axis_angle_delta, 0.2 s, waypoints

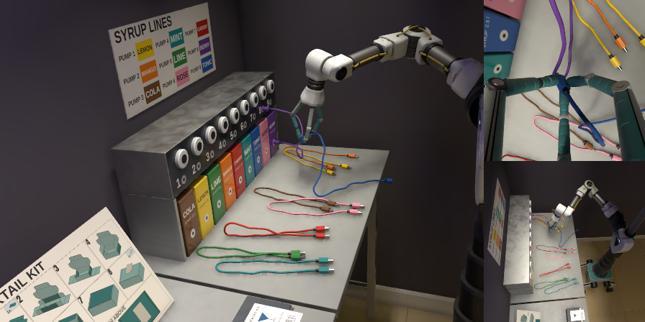R 619 -260 1047, 25 -4 -97, -95 16 -25, 11, tips 0 -15 197, 8 5 198, -10 5 198. Base. Camera 143 1255 1681, 40 -82 -41, -91 -39 -10

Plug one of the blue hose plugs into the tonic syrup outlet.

position: -0.4 0.3 0.6; rotation: 0.11 0.97 -0.20 2.4; gripper: 2.6; thumb: 0.0 2.3 -0.9; index: -3.1 -1.7 -1.7; middle: 3.2 -1.8 -1.6
base: 0.0 0.0 0.0
